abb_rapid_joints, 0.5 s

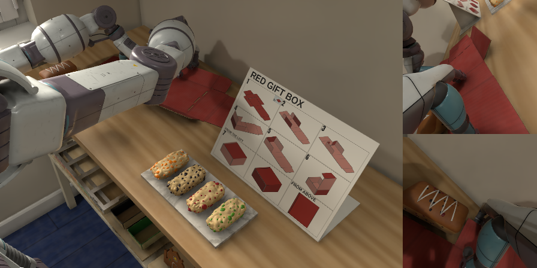R joints 75 -6 -82 32 51 -53 40, 879 142 6, -13 -2 -99, 98 12 -14, 30, tips 24 23 134, 24 94 136, 8 54 93. L joints 42 31 -24 75 67 -75 -70, 745 270 14, 17 6 -98, -23 97 2, 119, tips 18 16 151, 33 -154 142, 6 -159 148. Torso joints 565. Base. Camera -119 -759 938, 56 46 -68, 64 -77 0
T_ROB_R: MoveAbsJ [75.4,-5.7,-81.9,32.1,50.7,-52.9,39.7], vmax, fine, tool0;
T_ROB_R: g_MoveTo 30.2;
T_ROB_R: Set_thumb [24.3,23.2,134.4];
T_ROB_R: Set_index [24.1,93.5,136.1];
T_ROB_R: Set_middle [8.1,53.9,93.0];
T_ROB_L: MoveAbsJ [41.6,30.7,-23.8,75.2,67.2,-75.3,-69.7], vmax, fine, tool0;
T_ROB_L: g_MoveTo 119.0;
T_ROB_L: Set_thumb [17.7,16.1,150.6];
T_ROB_L: Set_index [33.1,-153.5,141.7];
T_ROB_L: Set_middle [6.2,-158.7,148.1];
Set_torso [565.3];
Set_base [0.0,0.0,0.0];

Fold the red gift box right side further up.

T_ROB_R: MoveAbsJ [79.1,-13.1,-76.7,16.7,59.2,-60.4,25.9], vmax, fine, tool0;
T_ROB_R: Set_thumb [24.3,23.4,134.5];
T_ROB_R: Set_index [24.7,92.0,135.8];
T_ROB_R: Set_middle [9.1,54.9,93.0];
T_ROB_L: MoveAbsJ [42.2,30.4,-24.6,74.0,66.5,-75.6,-70.0], vmax, fine, tool0;
T_ROB_L: Set_thumb [19.4,14.8,151.3];
T_ROB_L: Set_index [32.5,-152.1,143.0];
T_ROB_L: Set_middle [8.9,-150.8,152.6];
Set_torso [563.5];
Set_base [-0.2,0.0,0.0];
